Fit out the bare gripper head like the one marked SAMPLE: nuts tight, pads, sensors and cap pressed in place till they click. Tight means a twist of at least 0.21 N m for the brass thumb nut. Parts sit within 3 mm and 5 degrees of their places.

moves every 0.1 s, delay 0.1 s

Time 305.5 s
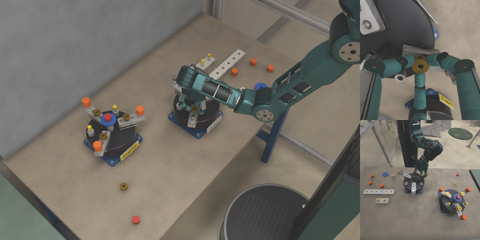C553 R517770470500600501457501410025t500480652i518510652m482511652e572725437

Rt500499500i501501500m498501500
Rt500499500i502501500
hold
Rt500499499m500500499
R500501500500497500500m501500500
R500501500499484500500
R500500500499470500500
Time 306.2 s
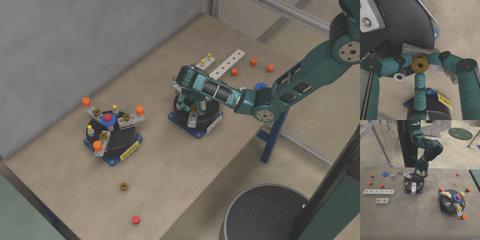C553 R516770470500600500461500408029t500478651i521512652m480511651e572725437

R501500500500459500500t500501500
R501500500500453501500t500500501
R501500500500451501500t500499501m499501500
R500500500501457501500
R500500500501474500500t500498500i501500500
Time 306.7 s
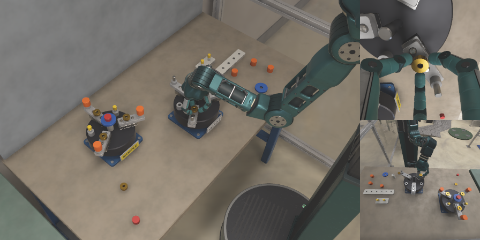C553 R517770469500600500537499407030t500477652i521512652m480511652e583730435

hold
Rm499501501
hold
hold
Rt500503500i497498500m503498500
Rt500504500i496497500m505497500
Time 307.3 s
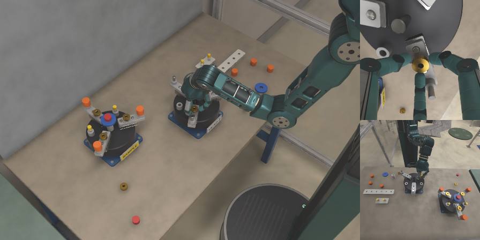C553 R516770469500600500550500413033t500475652i521512652m479512653e586731434

Rt500504500
Rt500504500i495497500m505497500
Rt500501500i498499499m502499499
Rt500505498i492495496m508496496
Rt500510495i486492492m514492492
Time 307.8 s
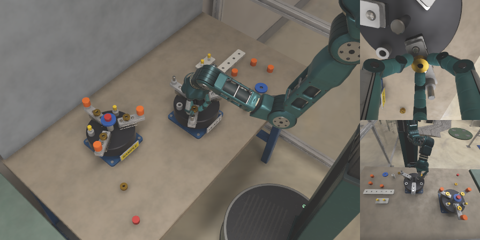C553 R517770469500600500550500413025t500479653i518511653m483510653e586731434

Rt500513494i483490491m517490491
R500499500500503501500t500510496i486492493m514492493
R500499500500515501500t500507497i488493495m511494495
R500499500500527500500
R500499500500532499500i489493494
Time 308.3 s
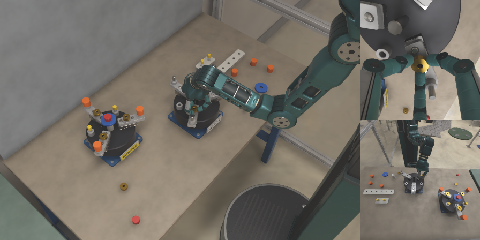C553 R517770469499600500542500409022t500480652i517510652m484509652e585731434

R500500500500533500500
R500500499500533500500
R500499499500534500500
R500499499500534500500t500509496i488493494m511493494
R500499499500530499500t500511495i487492493m513492493
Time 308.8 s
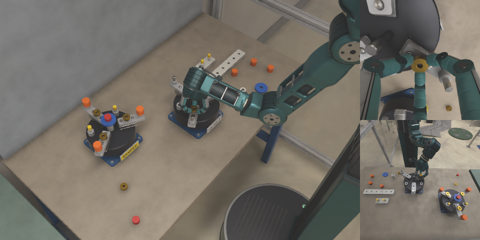C553 R516770469499600500483500401023t500479652i517510652m484509652e576727435

R500499499500518499500t500508496i489493494m511494494
Rt500510496i488492494m512493494
Rt500511495i486491492m514492492
Rt500510496i488492494m512493494
R500499499499500500500t500507497i491494496m509494496
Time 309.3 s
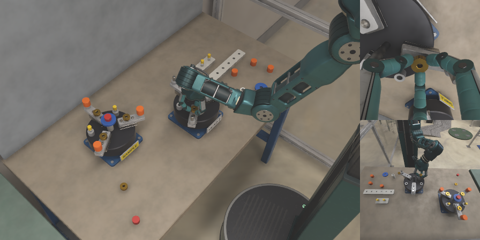C553 R516770469500600501456501410022t500480652i517510652m484509652e571725437

Rt500502499i497498499m503498499
Rt500499500i501500500m499500500
Rt500499500i501501500m499501500
Rt500498500i502501500m498501500
Rt500498500i502501500
Rm498501500
hold
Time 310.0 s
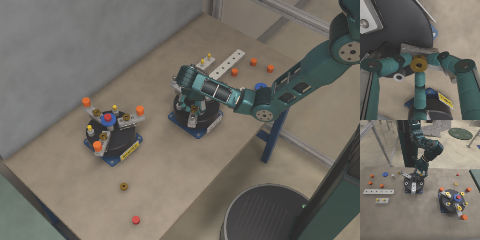C553 R516770469500600500456500410029t500476652i520511653m481511653e571725437

R500500501500497500500
R500500501500484500500i501501500m498501500
R501500500500469500500
R501500499500458500500
R501500500500453501500
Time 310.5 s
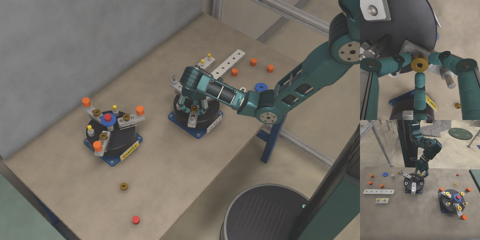C553 R516770469500600500485500401032t500476652i521512653m479512653e575727436

R501500501500452501500
R501500501501457501500
R501500500501474501500
R502500500500490500500
hold
